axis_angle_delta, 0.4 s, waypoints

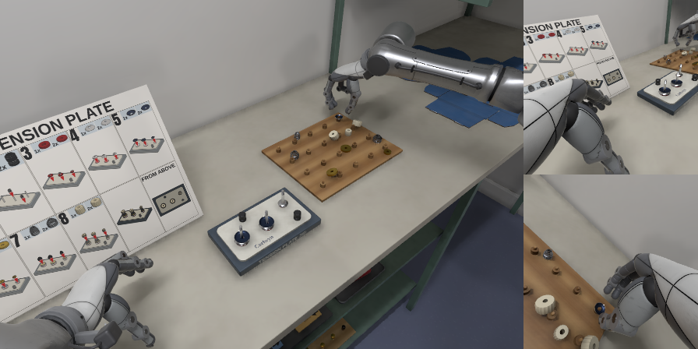R 691 -567 57, 0 0 -100, 100 9 0, 32, tips 15 27 134, 26 75 135, 7 75 135, -11 43 71. L 532 126 78, -6 -45 -89, -91 40 -14, 104, tips 9 10 133, 25 -112 135, 6 -113 135, -11 -113 131. Base. Camera 189 160 601, 56 -47 -68, -67 -74 -4

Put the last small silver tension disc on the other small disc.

right position: 0.0 0.0 -0.5; rotation: -0.81 -0.52 -0.29 0.1; gripper: 3.2; thumb: 0.0 0.0 0.0; index: 0.0 0.0 0.0; ring: 0.0 0.0 0.0
left position: 0.0 0.0 0.0
